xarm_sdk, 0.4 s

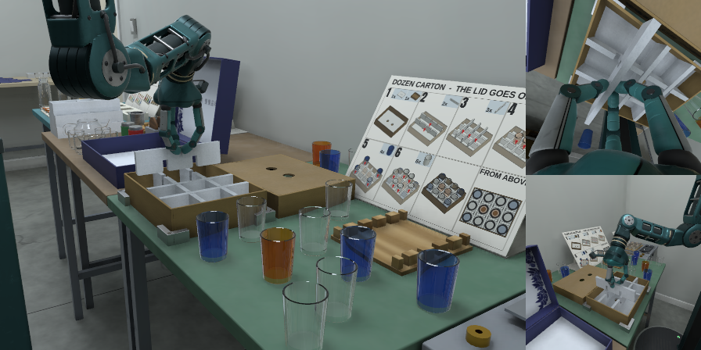R 372 172 125, 1 3 -100, -24 -97 -4, 8, tips 0 -16 153, 9 5 151, -9 5 150. Base. Camera -238 -671 363, 69 67 -28, 70 -72 0
arm.set_servo_cartesian([371.6, 172.4, 124.8, -177.9, -0.3, -13.9])
arm.set_gripper_position(48)
arm.move_thumb(0.0, -16.5, 152.6)
arm.move_index(9.1, 5.3, 150.5)
arm.move_middle(-9.0, 5.2, 150.1)
base.move(0.0, 0.0, 0.0)

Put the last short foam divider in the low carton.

arm.set_servo_cartesian([371.3, 177.3, 121.8, -177.9, -0.2, -12.5])
arm.set_gripper_position(0)
arm.move_thumb(0.0, -6.6, 147.8)
arm.move_index(2.8, 1.6, 146.9)
arm.move_middle(-2.7, 1.6, 146.7)
